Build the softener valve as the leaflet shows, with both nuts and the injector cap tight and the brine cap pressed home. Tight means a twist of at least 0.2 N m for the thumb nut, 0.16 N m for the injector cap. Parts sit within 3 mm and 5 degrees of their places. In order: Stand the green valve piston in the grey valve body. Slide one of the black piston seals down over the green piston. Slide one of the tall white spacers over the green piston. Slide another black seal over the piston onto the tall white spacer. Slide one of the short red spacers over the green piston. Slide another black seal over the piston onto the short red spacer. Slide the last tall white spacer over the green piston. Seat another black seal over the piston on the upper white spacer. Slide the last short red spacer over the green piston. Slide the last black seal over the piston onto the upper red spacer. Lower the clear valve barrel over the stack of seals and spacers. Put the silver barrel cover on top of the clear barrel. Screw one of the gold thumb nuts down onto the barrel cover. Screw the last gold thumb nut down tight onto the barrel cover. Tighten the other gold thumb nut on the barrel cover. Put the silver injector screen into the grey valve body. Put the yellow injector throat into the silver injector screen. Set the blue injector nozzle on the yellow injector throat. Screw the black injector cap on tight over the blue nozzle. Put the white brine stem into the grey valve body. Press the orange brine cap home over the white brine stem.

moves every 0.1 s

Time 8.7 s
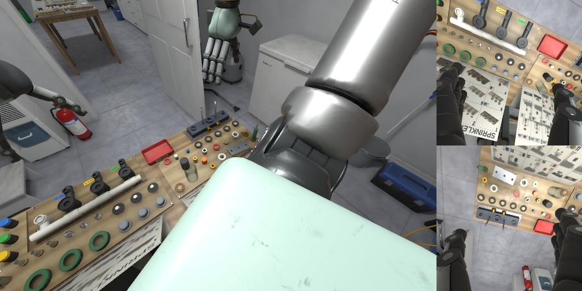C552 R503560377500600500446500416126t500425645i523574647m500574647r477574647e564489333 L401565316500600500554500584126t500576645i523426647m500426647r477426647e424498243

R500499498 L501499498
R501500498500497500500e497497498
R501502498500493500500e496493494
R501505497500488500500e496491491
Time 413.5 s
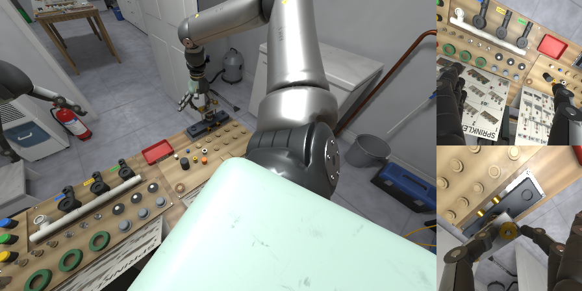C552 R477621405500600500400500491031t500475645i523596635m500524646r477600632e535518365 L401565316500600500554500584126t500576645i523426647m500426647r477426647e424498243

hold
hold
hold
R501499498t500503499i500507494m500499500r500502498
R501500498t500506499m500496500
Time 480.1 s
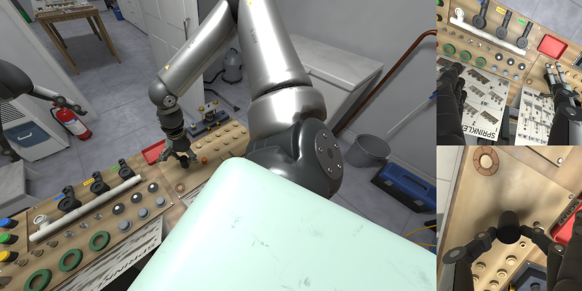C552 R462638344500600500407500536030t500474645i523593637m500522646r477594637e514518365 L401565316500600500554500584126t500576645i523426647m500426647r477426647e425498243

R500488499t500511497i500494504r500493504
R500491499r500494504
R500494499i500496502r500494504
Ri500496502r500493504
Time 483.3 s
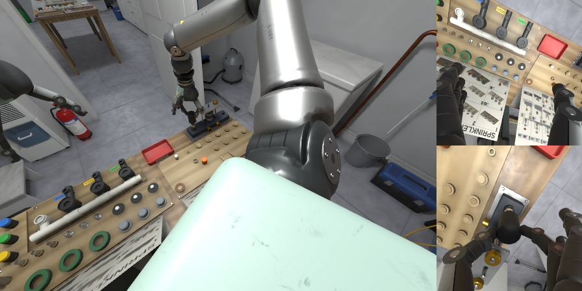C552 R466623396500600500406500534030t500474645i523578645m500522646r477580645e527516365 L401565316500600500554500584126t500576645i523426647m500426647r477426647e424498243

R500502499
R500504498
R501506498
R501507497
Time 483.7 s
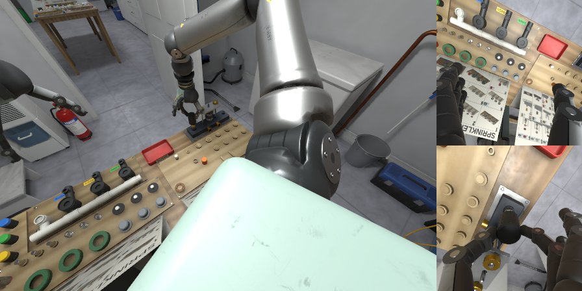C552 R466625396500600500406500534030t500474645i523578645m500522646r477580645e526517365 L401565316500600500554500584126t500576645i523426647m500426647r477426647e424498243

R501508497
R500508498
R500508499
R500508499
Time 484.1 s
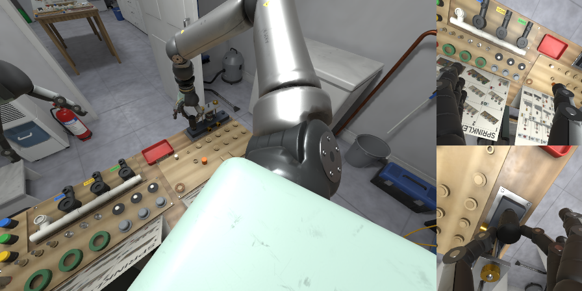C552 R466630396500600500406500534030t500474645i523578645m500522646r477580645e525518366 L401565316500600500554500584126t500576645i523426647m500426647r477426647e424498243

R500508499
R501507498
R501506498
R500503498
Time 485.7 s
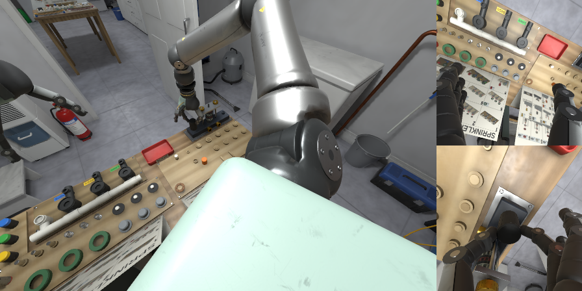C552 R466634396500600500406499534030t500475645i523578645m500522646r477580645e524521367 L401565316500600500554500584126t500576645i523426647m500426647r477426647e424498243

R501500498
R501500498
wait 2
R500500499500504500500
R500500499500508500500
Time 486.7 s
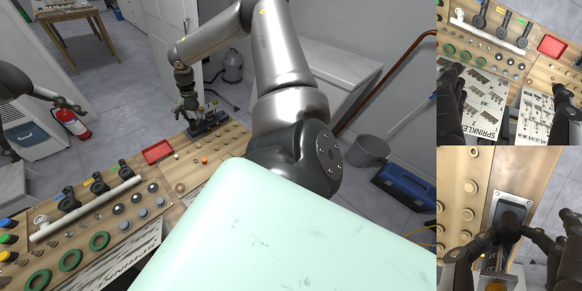C552 R466635396500600500414500552030t500475645i523578645m500522646r477580645e524522368 L401565316500600500554500584126t500576645i523426647m500426647r477426647e424498243

R500500499500518500500
R500500499500518500500
R500500498500518500500
R500500498500517500500
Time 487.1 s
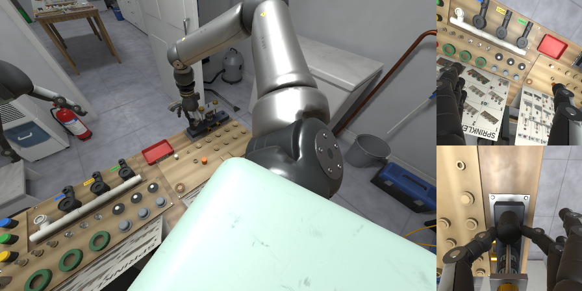C552 R466635397500600500431500573030t500475645i523578645m500522646r477580645e525524368 L401565316500600500554500584126t500576645i523426647m500426647r477426647e424498243

R500501499500517500500
R500501498500518500500
R500500498500518500500m500484496
R500500499500517500500
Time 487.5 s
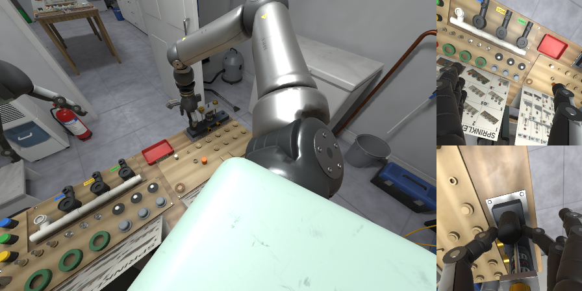C552 R466635397500600500452500588030t500475645i523578645m500523646r477580645e525525369 L401565316500600500554500584126t500576645i523426647m500426647r477426647e424498243

R500500499500517500500
R500500498501517501500
R500500498501514501500
R500500499500510500500
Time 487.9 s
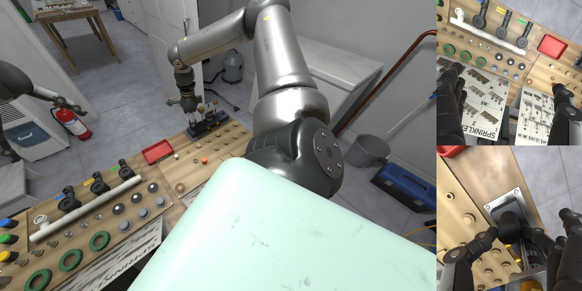C552 R466635397500600501475499597030t500475645i523578645m500523647r477580645e527527369 L401565316500600500554500584126t500576645i523426647m500426647r477426647e424498243

R500500499500506500500
R500500498500502500500
hold
hold
Rt500506499m500492498
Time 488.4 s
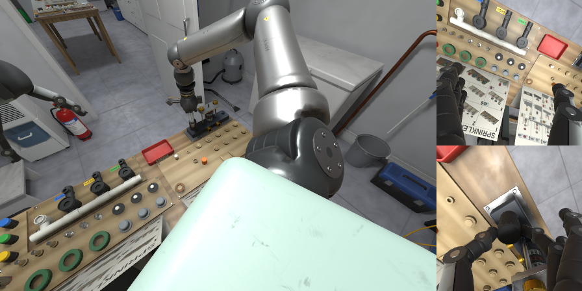C552 R466635397500600500482500598032t500474645i523578645m500524647r477580645e527527369 L401565316500600500554500584126t500576645i523426647m500426647r477426647e424498243

Rt500501500m500499500
Rt500499500m500501500
hold
Rt500499500m500501500
Rt500498500
R500499499t500495500m500504500
Rt500494500
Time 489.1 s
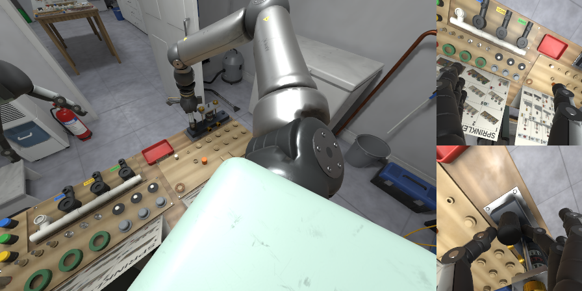C552 R466635396500600500482500598036t500472645i523578645m500526647r477580645e527527369 L401565316500600500554500584126t500576645i523426647m500426647r477426647e424498243

Rt500496500i500505498m500504500r500504498
Rt500499500i500514492r500513492
R501499498500496500500i500517491r500514492
R501499498500489500500i500516490r500513491
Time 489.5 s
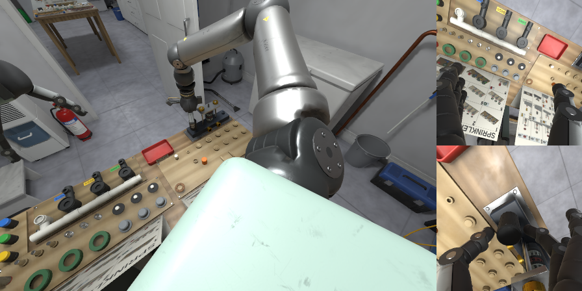C552 R466635396500600500481500598043t500469645i523585641m500529647r477587641e527527369 L401565316500600500554500584126t500576645i523426647m500426647r477426647e424498243

R500498498500480500500i500512491r500511492
R500498498500471500500r500508493
R500498498500465500500i500503498r500507494
R500498499500464500500m500500499
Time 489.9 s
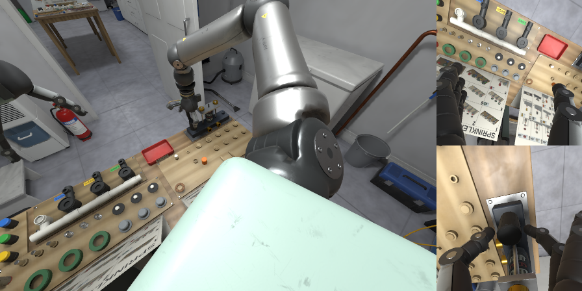C552 R466635396500600500443500582043t500469645i523597634m500529647r477599632e525525368 L401565316500600500554500584126t500576645i523426647m500426647r477426647e424498243

R501499499500464500500r500503498
R501499498500464500500i500505496
R500499498500468500500r500503497
R501499498501476500500
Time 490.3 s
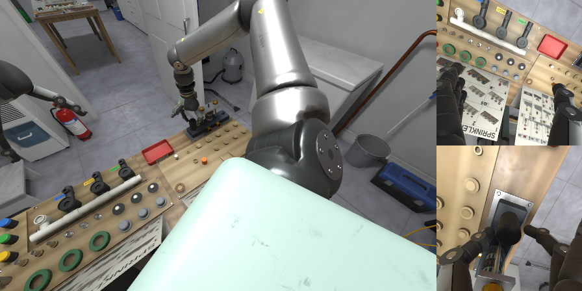C552 R466635396500600500411500546042t500469645i523601631m500529646r477601631e523521367 L401565316500600500554500584126t500576645i523426647m500426647r477426647e424498243

R501499498501485500500
R500499499500494500500i500502498
R500499499
hold
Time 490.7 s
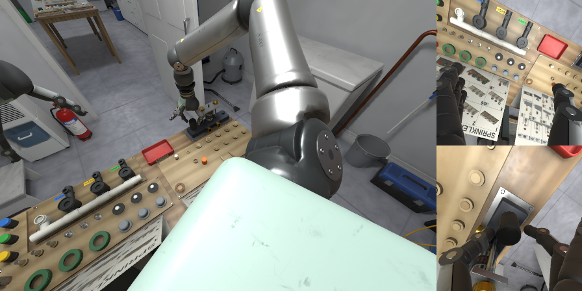C552 R466635396500600500404500529042t500469645i523601631m500529646r477602629e523521367 L401565316500600500554500584126t500576645i523426647m500426647r477426647e424498243

hold
Rt500503500i500502498m500497500
R501498499t500505500m500496500
Rm500496500
Rt500505500i500502498m500496500
Rt500505500m500496500
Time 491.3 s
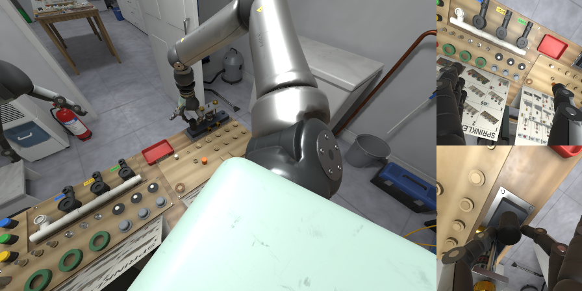C552 R466635396500600500404500529034t500473645i523601631m500525646r477603629e523521367 L401565316500600500554500584126t500576645i523426647m500426647r477426647e424498243

Rt500501500i500502498m500499500
R500499499t500505498i500501499m500493498r500497502
Rt500510497i500498502m500486496r500494505
Rt500513496i500494504m500482494r500494505
Ri500493506r500494505
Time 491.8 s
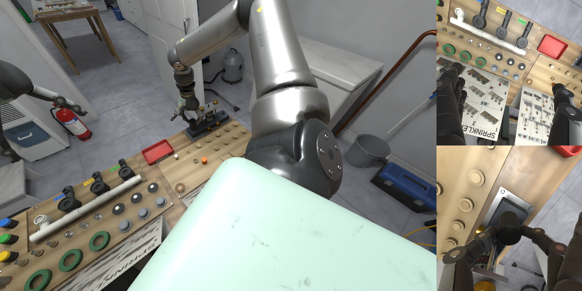C552 R466635396500600500404500529030t500475645i523596635m500522646r477597633e523521367 L401565316500600500554500584126t500576645i523426647m500426647r477426647e424498243

Rt500514496i500493505m500482494r500494505
Ri500493504r500493505
R500499499500503500500i500493504r500493504
R500499499500509500500i500493504r500493504
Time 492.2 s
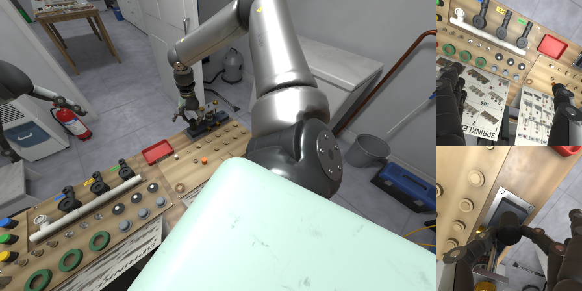C552 R466635396500600500405500531029t500475645i523588640m500522646r477591638e523521367 L401565316500600500554500584126t500576645i523426647m500426647r477426647e424498243

R501499499500516501500i500493504r500493504
R501499499500523500500i500493504r500493504
R500498499500528500500i500494503r500493504
R500499499501529500500t500513496i500495502r500493503
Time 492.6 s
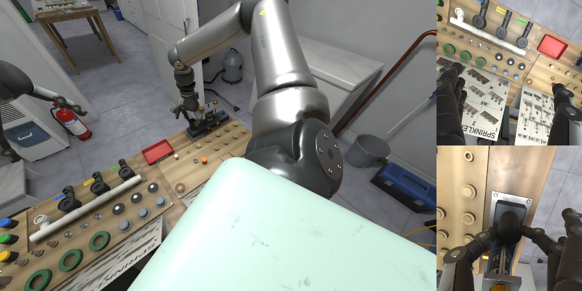C552 R466635396500600500423500564029t500475645i523580644m500522646r477582643e524523368 L401565316500600500554500584126t500576645i523426647m500426647r477426647e424498243

R500499499501529500500
R500498499500529500500
R500499499500529500500
R500499499500528500500
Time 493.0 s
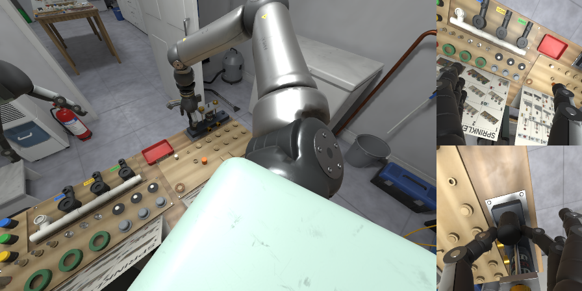C552 R466635396500600500453500588029t500475645i523578645m500522646r477578645e526525369 L401565316500600500554500584126t500576645i523426647m500426647r477426647e424498243

R501499499500525500500
R501499499500520500500
R501498499500512500500
R500498498500505500500
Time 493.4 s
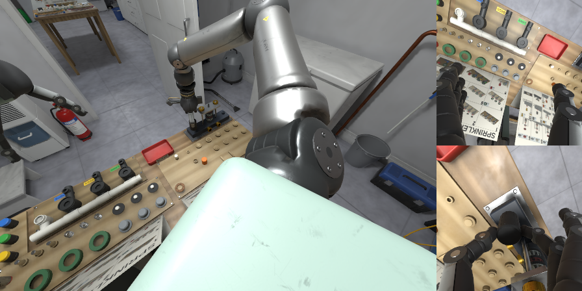C552 R466635397500600500481500598029t500475645i523578645m500522646r477578645e527527369 L401565316500600500554500584126t500576645i523426647m500426647r477426647e424498243

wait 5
R501498498
hold
hold
Rt500506498m500491497
Rt500499500m500499500
Rm500501500
Rt500499500
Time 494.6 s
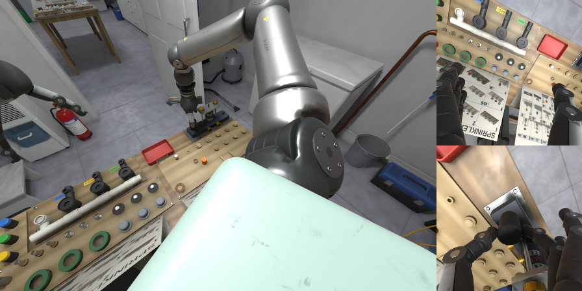C552 R466635396500600500482500598033t500474645i523578645m500525646r477578645e527527369 L401565316500600500554500584126t500576645i523426647m500426647r477426647e424498243

Rt500499500m500500499
Rt500499500i500502499m500501500r500502499
Rt500496500i500503499m500503500r500503499
Rm500504500
Ri500503498m500502500r500503499
Ri500512493m500501500r500511494
R500499498500496500500i500515491r500514492
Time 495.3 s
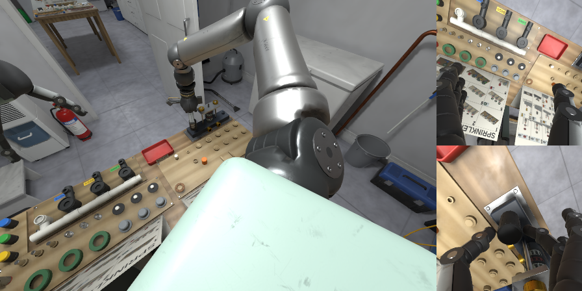C552 R466635396500600500482500598040t500470645i523583642m500528646r477583643e527527369 L401565316500600500554500584126t500576645i523426647m500426647r477426647e424498243

R500498499500489500500i500516490m500501500r500513492
R500498499501480500500i500512491r500512491
R500498498501471500500i500508494r500509493
R500499498500465500500i500505496
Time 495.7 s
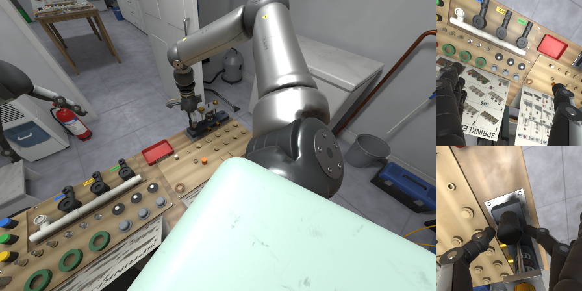C552 R466635396500600500455500589041t500470645i523600632m500529646r477598633e526525369 L401565316500600500554500584126t500576645i523426647m500426647r477426647e424498243

R500499498500464500500r500504497
R501499498500464500500i500501499
R501498498500464500500
R501498498500469500500e496498499
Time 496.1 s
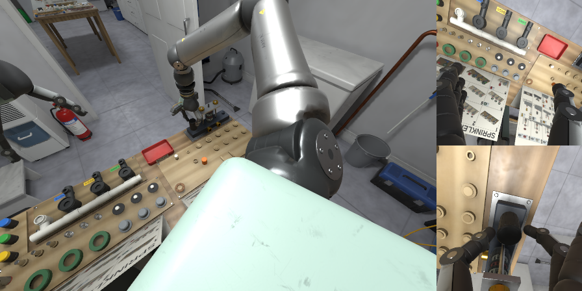C552 R466635396500600500418500557041t500470645i523602630m500529646r477603629e524522367 L401565316500600500554500584126t500576645i523426647m500426647r477426647e424498243

R501499499500476500500
R501499499500484500500i500502498
R500498499
hold
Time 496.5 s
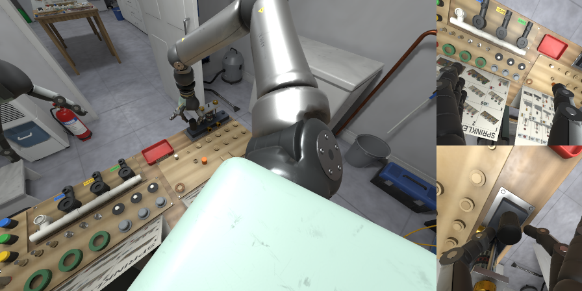C552 R466635396500600500404500529041t500470645i523601631m500529646r477602629e524521367 L401565316500600500554500584126t500576645i523426647m500426647r477426647e424498243

hold
Rt500503500i500502498m500497500
R500499499t500505500m500496500
hold
Rt500505500m500496500
Rt500499500m500496500
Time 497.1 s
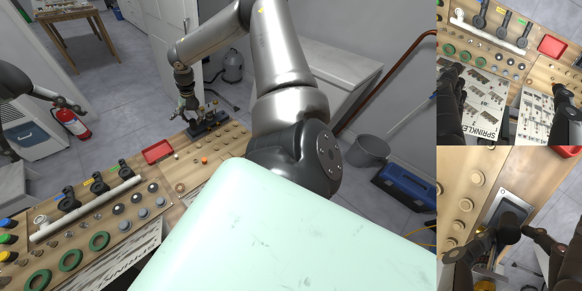C552 R466635396500600500404500529033t500474645i523600631m500525646r477602629e523521367 L401565316500600500554500584126t500576645i523426647m500426647r477426647e424498243

Rt500502499i500502498
Rt500506498i500500499m500492498r500498502
Rt500512496i500497503m500485495r500495505
Rt500514496i500494505m500483494r500492506
Rt500514496i500494505m500483494r500493506
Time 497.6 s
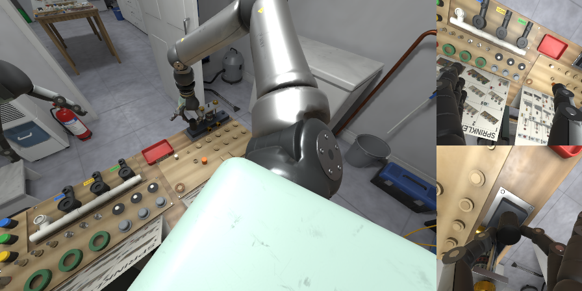C552 R466635396500600500404500529030t500475644i523597634m500522646r477598633e523521367 L401565316500600500554500584126t500576645i523426647m500426647r477426647e424498243

R500498499500503500500i500494505r500494505
R500498499500509500500i500495504r500493505
R500498499500516500500
R500499499501523500500
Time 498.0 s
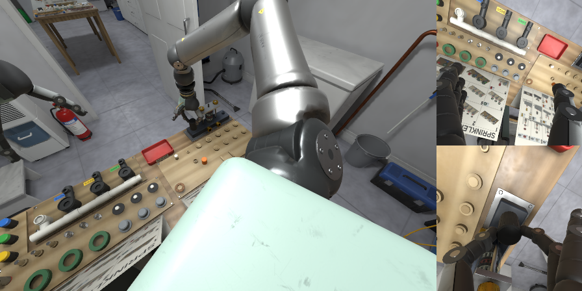C552 R466635396500600500407500538029t500475644i523591639m500522646r477591639e524522367 L401565316500600500554500584126t500576645i523426647m500426647r477426647e424498243

R500499499501528500500i500499501m500483494r500496502
R500498499500529500500r500496502
R500498499500529500500r500495503
R500499499500529500500r500495503
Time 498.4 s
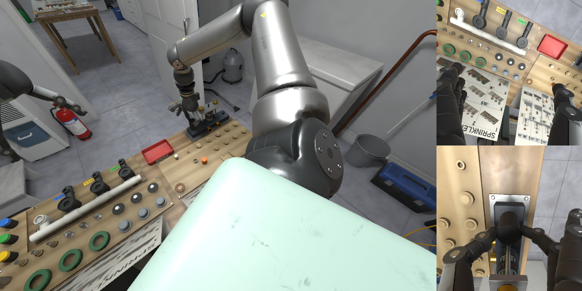C552 R466635396500600500435500576029t500475644i523588640m500522646r477585642e525525368 L401565316500600500554500584126t500576645i523426647m500426647r477426647e424498243

R501499499500529500500
R501499499500529500500
R500499499500525500500
R500499499500519500500
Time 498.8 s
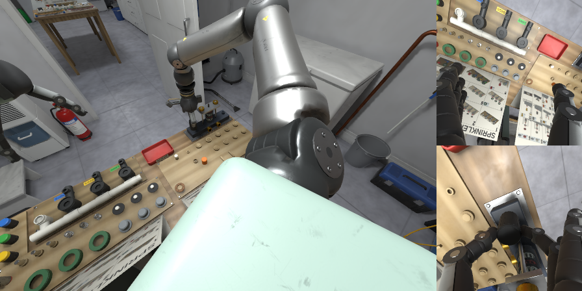C552 R466635397500600500471500596029t500475644i523588641m500522646r477582644e526527369 L401565316500600500554500584126t500576645i523426647m500426647r477426647e424498243

R501499499500513500500
hold
hold
Rt500510498m500487496
Rt500503499i500501500m500495499
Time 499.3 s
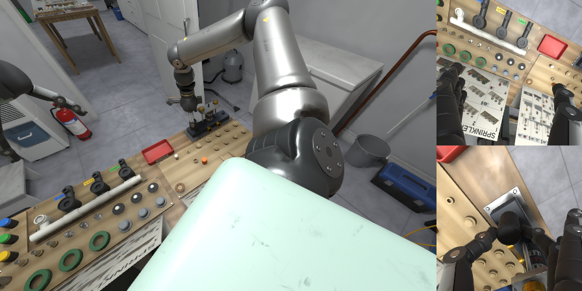C552 R466635397500600500482500598029t500475645i523588641m500522646r477581644e527528369 L401565316500600500554500584126t500576645i523426647m500426647r477426647e424498243

Rt500499500m500501500
hold
Rt500499500m500501500
Ri500499501m500501500
Rt500497500i500498502m500503500
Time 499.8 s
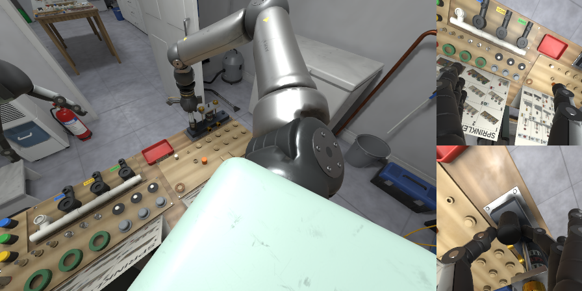C552 R466635397500600500482500598034t500473645i523588641m500524646r477581644e527527369 L401565316500600500554500584126t500576645i523426647m500426647r477426647e424498243

Rt500497500i500499501m500503500
Rt500497500
Ri500506496m500502500r500508495
R500498498501499500500i500507495r500512493
R500498498501493500500i500512491m500502500r500512492
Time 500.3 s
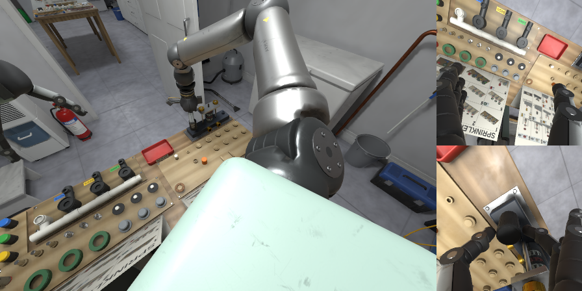C552 R466635397500600500482500598039t500470645i523589640m500527646r477584642e527527369 L401565316500600500554500584126t500576645i523426647m500426647r477426647e424498243

R500498499500484500500i500509493r500511492
R500499499500475500500i500506496
R500499498500468500500i500504496r500506495
R501498498500465500500i500504496
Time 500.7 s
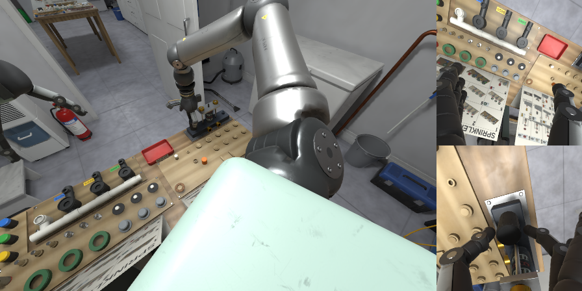C552 R466635396500600500448500586041t500470645i523598633m500529646r477593637e526525369 L401565316500600500554500584126t500576645i523426647m500426647r477426647e424498243

R501498499500464500500i500505496
R501499498500464500500
R500499498500465500500
R500498499500472500500
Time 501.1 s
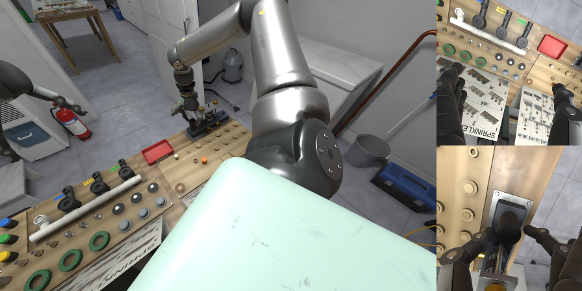C552 R466635396500600500411500546041t500470645i523603629m500529646r477594636e524522368 L401565316500600500554500584126t500576645i523426647m500426647r477426647e424498243

R500498499500480500500
R500499498500489501500
hold
hold
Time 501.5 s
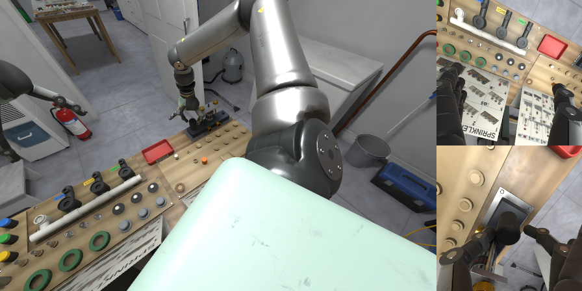C552 R466635396499600500404500529041t500470645i523603629m500529646r477594636e524521367 L401565316500600500554500584126t500576645i523426647m500426647r477426647e424498243

hold
Rt500501500m500499500r500508493
R501498499t500505500m500496500
hold
R501499499m500496500
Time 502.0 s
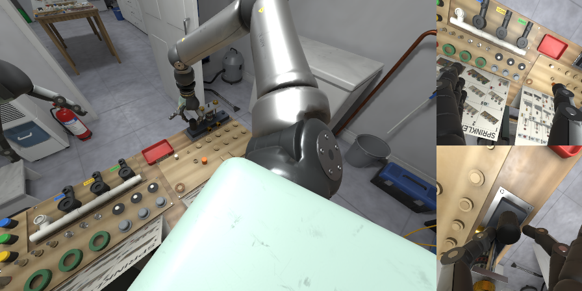C552 R466635396499600500404499529038t500472645i523603629m500527646r477598634e524521367 L401565316500600500554500584126t500576645i523426647m500426647r477426647e424498243

Rt500499500m500496500
Rt500501500m500499500
Rt500504499i500499501m500495499r500503497
Rt500510498i500496503m500488497r500500499
Rt500514496i500493506m500482494r500497503
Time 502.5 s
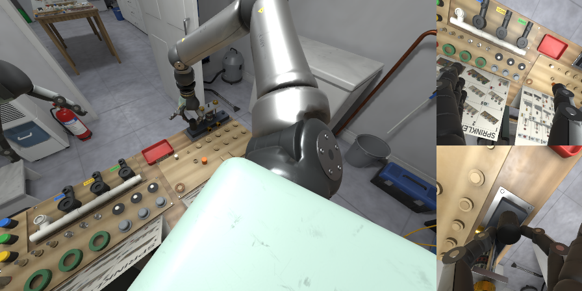C552 R466635396499600500404500529031t500474645i523602630m500523646r477598633e524521367 L401565316500600500554500584126t500576645i523426647m500426647r477426647e424498243

Rr500495504
Rt500514496i500494505m500482494r500495504
R500498499500506500500i500494505r500495503
R500498499500513500500i500494505r500496503
